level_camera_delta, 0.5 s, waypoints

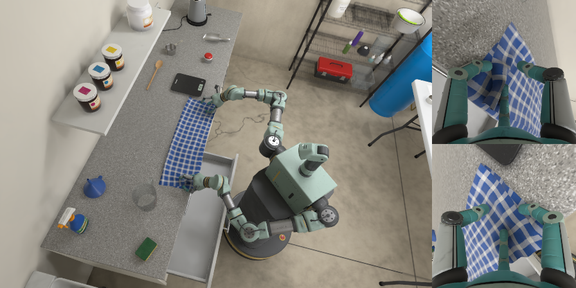R 82 1412 1120, -66 74 11, 73 67 -14, 59, tips 0 -38 146, 32 18 146, -32 18 146. L -29 1412 573, -77 58 25, -56 -81 16, 51, tips 0 35 147, 29 -15 146, -29 -16 146. Camera 2348, 9 86 50, 99 -10 0

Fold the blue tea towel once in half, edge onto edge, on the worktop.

R529500495499505500503t500500500i501503501m499503500 L511501497500501499504t500500500i501494501m499497501
